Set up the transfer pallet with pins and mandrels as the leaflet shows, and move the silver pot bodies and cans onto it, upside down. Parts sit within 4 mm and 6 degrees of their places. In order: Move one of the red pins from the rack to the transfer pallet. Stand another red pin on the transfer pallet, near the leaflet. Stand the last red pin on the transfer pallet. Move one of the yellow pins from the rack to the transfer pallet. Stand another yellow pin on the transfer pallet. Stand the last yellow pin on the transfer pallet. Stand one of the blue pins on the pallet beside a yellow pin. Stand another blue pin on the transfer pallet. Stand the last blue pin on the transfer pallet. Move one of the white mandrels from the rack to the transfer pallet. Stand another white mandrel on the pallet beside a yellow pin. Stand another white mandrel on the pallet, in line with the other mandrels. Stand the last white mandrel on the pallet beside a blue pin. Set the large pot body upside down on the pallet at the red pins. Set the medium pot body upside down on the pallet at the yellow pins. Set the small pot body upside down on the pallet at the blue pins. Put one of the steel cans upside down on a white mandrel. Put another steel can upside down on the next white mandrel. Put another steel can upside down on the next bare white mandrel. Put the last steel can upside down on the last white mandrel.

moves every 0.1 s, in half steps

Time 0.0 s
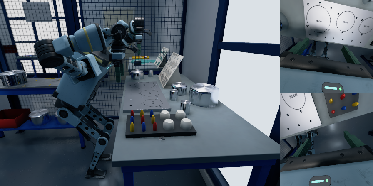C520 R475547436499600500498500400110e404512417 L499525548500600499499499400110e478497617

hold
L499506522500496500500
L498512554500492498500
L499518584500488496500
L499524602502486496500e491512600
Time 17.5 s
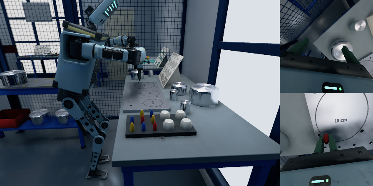C520 R497583580500600500519500402016e490526502 L483555676513599511565500424110e407508697

B504480557
B504484548
B503490532
hold
hold
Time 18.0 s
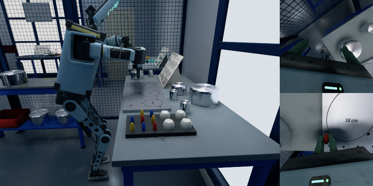C520 R495584586500600500531500405016e498526509 L469555681512599513574500433110e388508691

hold
hold
hold
hold
hold
R500502500
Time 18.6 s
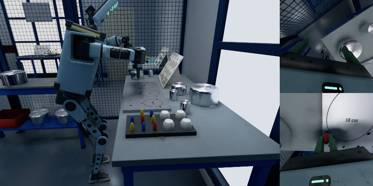C520 R495583586501600500531500405016e498526509 L469555681511599513574500433110e388508691

R498518498
R497534495
R497536497
R500530500
R500524500
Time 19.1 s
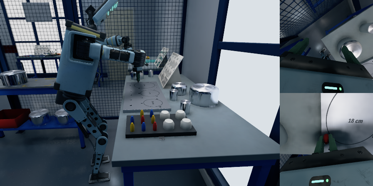C520 R494591586500600500531500405016e497530509 L469555681511599513574500433110e388508691

R500522498
R500512498
R500504500
hold
hold
R500502498500500500519
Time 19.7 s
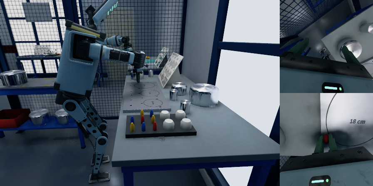C520 R494593586500600500531500405016e497531509 L469555681511599513574500433110e388508691

hold
hold
R500500502
R500480500
R499444496
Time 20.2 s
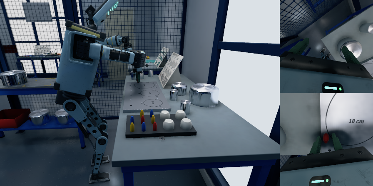C520 R494590586500600500531500405035e497531509 L469555681511599513574500433110e388508691

R502428472
R501442437e522466437
R504466407e521476410
R505486393
R505498389
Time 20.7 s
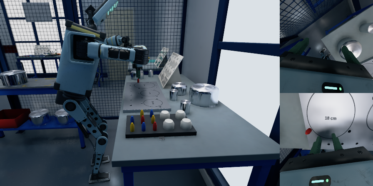C520 R495579565501600501531500405035e502524491 L469555681512599513574500433110e388508691

R505502389
R505502389
R506502387e483492388
R506500387e475488388
R505500389e466490391
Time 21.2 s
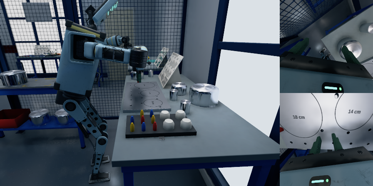C520 R497579535501600501531500405035e498523460 L469555681512599513574500433110e388508691

R503502388e457492393
R503502388e447490395
R505500389e438488397
R505500389e431486403
R503502388e424486408
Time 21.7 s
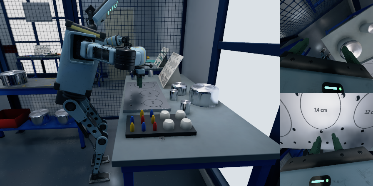C520 R498580504501600501531501405035e483520431 L469555681511599513574500433110e388508691

R505500389
R505500389
R503500388
R503500388
R505500389
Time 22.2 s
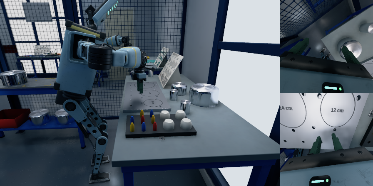C520 R499579474501600501531501405035e459516411 L469555681512599513574500433110e388508691

R505500389
R505500389
R505500389
R503500388
R503500388e442492486
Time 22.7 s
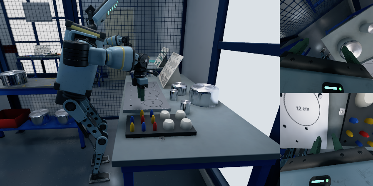C520 R501579444500600501531501405035e438511403 L469555681511599513574500433110e388508691

R505500389
R505500389
R503502388
R504514396
R503536409
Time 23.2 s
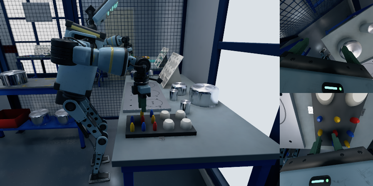C520 R502582415501600501531501405035e428509402 L469555681512599513574500433110e388508691

R504554435
R502564470
R503554495
R502528502498500500500
hold
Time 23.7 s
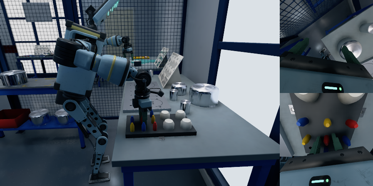C520 R503593409501600500531500405035e431510402 L469555681511599513574500433110e388508691

hold
R500500500
hold
hold
R500500500500500500465
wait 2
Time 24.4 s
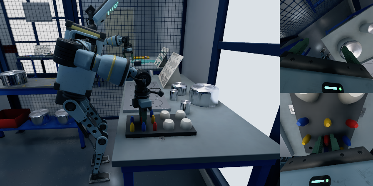C520 R502593409501600500531500405018e431510402 L469555681511599513574500433110e388508691

hold
R500496500
R498468500
R500436502e478498497
R503418523e484500499
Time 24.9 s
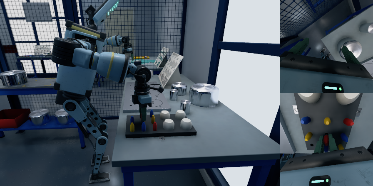C520 R502587409501600500531500405016e428509402 L469555681511599513574500433110e388508691

R510420549e500502500
R516448577
R522478597
R522498607
R522498609
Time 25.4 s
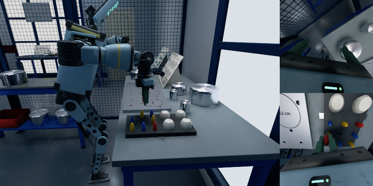C520 R507575430501600500531500405016e435511403 L469555681511599513574500433110e388508691

R522500609
R522500607
R522500607
R522500609
R522500609e580512538
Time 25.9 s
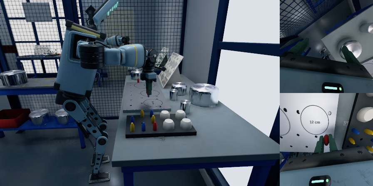C520 R512575459500600500531500405016e454515409 L469555681511599513574500433110e388508691

R522500607e581506544
R524498607e583506552
R522500607
R522498607
R522500609
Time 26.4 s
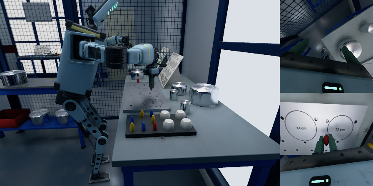C520 R518575488500600500531500405016e476517424 L469555681511599513574500433110e388508691

R522500609
R520500609e564504581
R522498607e559500586
R522498607e553502589
R520500609e547504594
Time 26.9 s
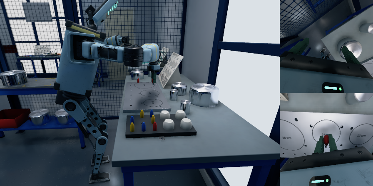C520 R524575518500600500531500405016e494519447 L469555681511599513574500433110e388508691

R520500609e540504599
R522498607e534502601
R522498607e525500602
R522500607e518500606
R522500607e512498607
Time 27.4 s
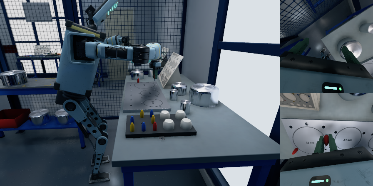C520 R530575547500600500531500405016e502519475 L469555681511599513574500433110e388508691

R521514603e504504607
R520530590
R513544556
R506556522
R503540503
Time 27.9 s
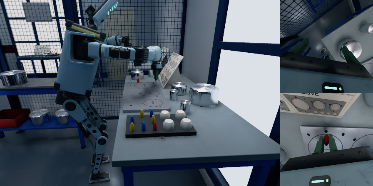C520 R534584566500600500531500405016e501524496 L469555681511599513574500433110e388508691

R502514498
hold
hold
hold
hold
R500514500
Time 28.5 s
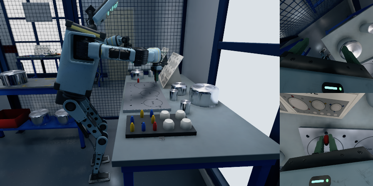C520 R534586566501600500531500405016e501525496 L469555681511599513574500433110e388508691

R500528502
R500532502
R502526500
R500524500
R500524500
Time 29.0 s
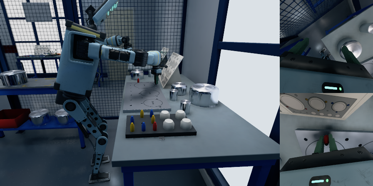C520 R534593566501600500531500405016e500529497 L469555681511599513574500433110e388508691

R500514500
hold
hold
R498504500500500500519
hold
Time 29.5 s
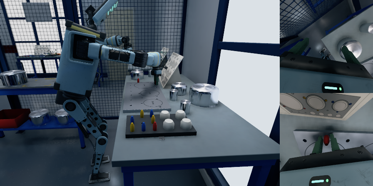C520 R534594566501600500531500405032e500529497 L469555681511599513574500433110e388508691

R500502500
hold
R500480500
R498444498e508466493
R499426477e513456470
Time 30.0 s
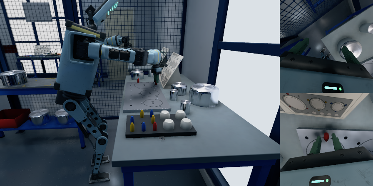C520 R534587566501600500531500405035e501526496 L469554681512599513574500433110e388508691

R494432443
R490458414
R491478400
R488496393
R489502389e484496394
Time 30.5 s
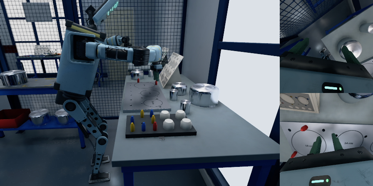C520 R531579541501600500531500405035e502522473 L469555681511599513574500433110e388508691

R489500389e477492397
R489500389e470494402
R487502391e465496407
R488500391
R488502391
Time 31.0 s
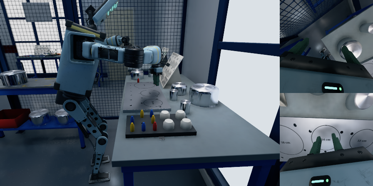C520 R528579511501600501531500405035e493520445 L469555681511599513574500433110e388508691

R488500391
R487500391
R487500391
R488500391
R489502389e437484440
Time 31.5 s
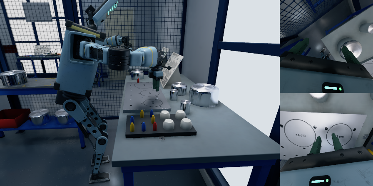C520 R525579482501600501531500405035e477519424 L469555681512599513574500433110e388508691

R488502391
R488500391
R488500391
R489500389
R487500391
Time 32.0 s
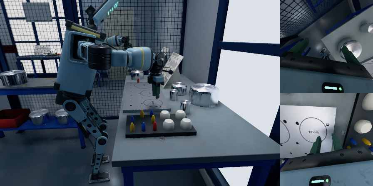C520 R522579452501600501531500405035e459516411 L469555681512599513574500433110e388508691

R487500391
R488500391
R488500391
R488500391
R487500391
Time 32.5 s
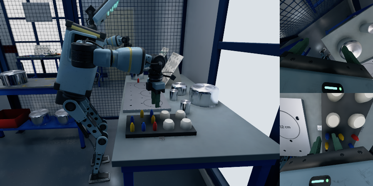C520 R518579423501600501531500405035e445513405 L469555681512599513574500433110e388508691

R487502391
R488502391
R489514397
R491536410
R495556438
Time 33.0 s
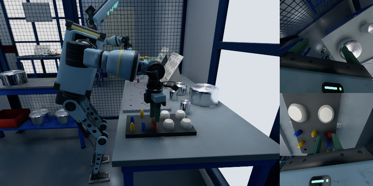C520 R515584396501600501531500405035e440512404 L469555681512599513574500433110e388508691

R498564473498500502500
R501552496
R500526500
R500506500
hold
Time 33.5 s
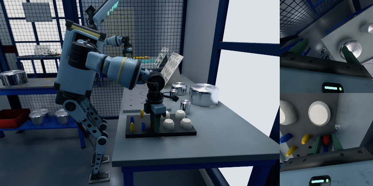C520 R515593394500600500531500405035e443513405 L469555681511599513574500433110e388508691

hold
hold
R502500500500500500465
hold
hold
hold
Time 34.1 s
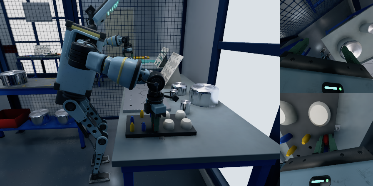C520 R516593394500600500531500405016e443514405 L469555681511599513574500433110e388508691

hold
hold
R498482502
R498450502
R497426514
R494418538
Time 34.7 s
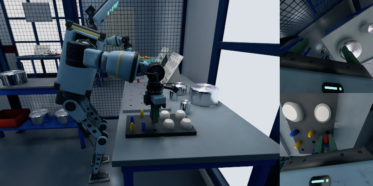C520 R515582396500600500531500405016e440512404 L469555681511599513574500433110e388508691

R492434566e477494493
R489464590e485498495
R488490606502500500500e493500496
R487498610e500500500
R486502612e510504502
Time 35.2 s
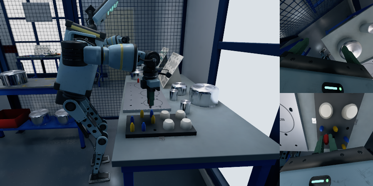C520 R512575422500600500531500405016e437511403 L469555681511599513574500433110e388508691

R486500612
R487500610
R487502610
R487502610
R487500610
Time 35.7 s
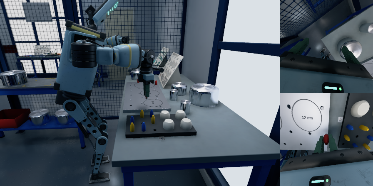C520 R508575452500600500531500405016e445512405 L469555681511599513574500433110e388508691

R487500610
R487500610e566510528
R487500610e572508536
R489498610
R486502612
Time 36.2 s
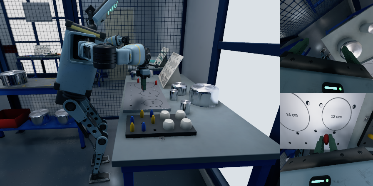C520 R504575481500600500531500405016e463516414 L469555681511599513574500433110e388508691

R486500612
R485500609
R485500609e578510576
R487500610e576506586
R489498610e571508591
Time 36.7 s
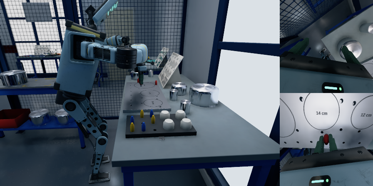C520 R500575511500600500531500405016e485519433 L469555681511599513574500433110e388508691

R487500610e562510593
R485500609
R487506608
R488522602
R490538578
